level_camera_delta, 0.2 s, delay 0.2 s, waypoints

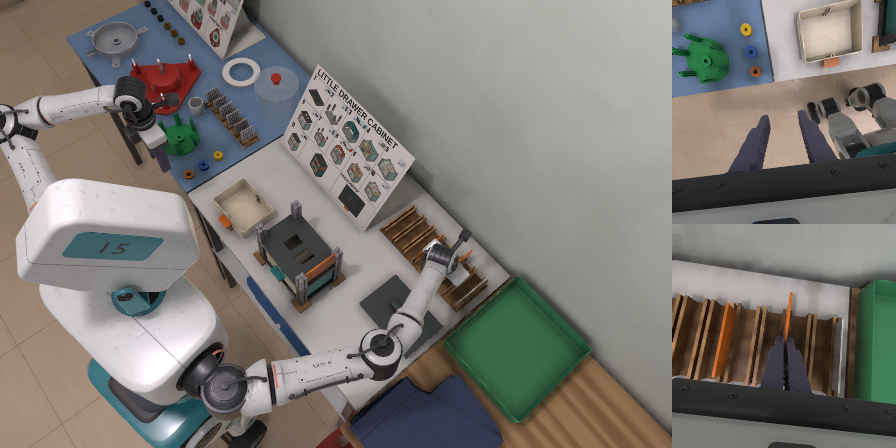R 399 1351 557, 35 89 28, 63 0 -78, 3. L -406 1155 763, 0 100 0, 63 0 -78, 44. Base. Camera 1402, 4 89 45, 100 -5 0

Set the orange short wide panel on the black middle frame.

R502492498500500500497 L500499501 B500500500
